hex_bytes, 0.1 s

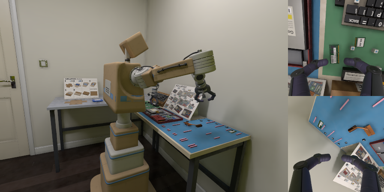R 434 189 886, 49 77 41, -85 32 41, 25, tips 0 -21 130, 0 20 131. L 123 367 1412, 0 100 0, -57 0 82, 36, tips 0 27 130, 0 -26 131. Base. Camera 400, 1 19 98, 100 -4 0

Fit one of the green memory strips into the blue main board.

800800800800800800CE08008008008008008007FA7F682E80080280EB6D800800800800800800800800800
